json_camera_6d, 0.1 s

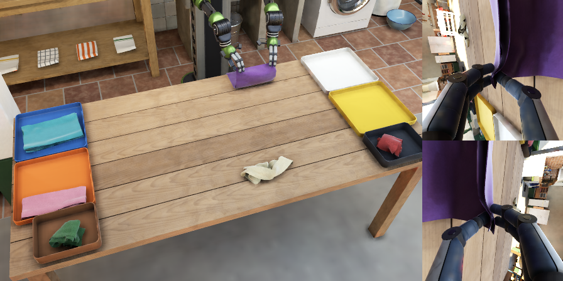R 151 -365 2039, 52 85 -7, 31 -27 -91, 0, tips 0 -10 145, 12 5 147, -12 8 146. L 322 -405 2073, -3 98 -19, 3 19 98, 0, tips 0 9 146, 12 -6 147, -12 -5 147. Base. Camera 1393, 0 -67 -74
{"right": {"position": [0.151, -0.365, 2.039], "rotation": [0.793, -0.453, 0.408, 0.312, -0.273, -0.910], "gripper": 0.000, "thumb": [0.000, -0.010, 0.145], "index": [0.012, 0.005, 0.147], "middle": [-0.012, 0.008, 0.146]}, "left": {"position": [0.322, -0.405, 2.073], "rotation": [-0.999, -0.027, 0.032, 0.027, 0.190, 0.981], "gripper": 0.000, "thumb": [0.000, 0.009, 0.146], "index": [0.012, -0.006, 0.147], "middle": [-0.012, -0.005, 0.147]}, "base": [0.000, 0.000, 0.000]}

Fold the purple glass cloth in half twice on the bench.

{"right": {"position": [0.143, -0.373, 2.069], "rotation": [0.792, -0.453, 0.408, 0.342, -0.225, -0.913], "gripper": 0.000, "thumb": [0.000, -0.003, 0.142], "index": [0.012, -0.003, 0.144], "middle": [-0.012, 0.004, 0.144]}, "left": {"position": [0.314, -0.413, 2.103], "rotation": [-0.999, -0.029, 0.030, 0.026, 0.138, 0.990], "gripper": 0.000, "thumb": [0.000, 0.003, 0.144], "index": [0.012, -0.001, 0.145], "middle": [-0.012, -0.001, 0.146]}, "base": [0.000, 0.000, 0.000]}
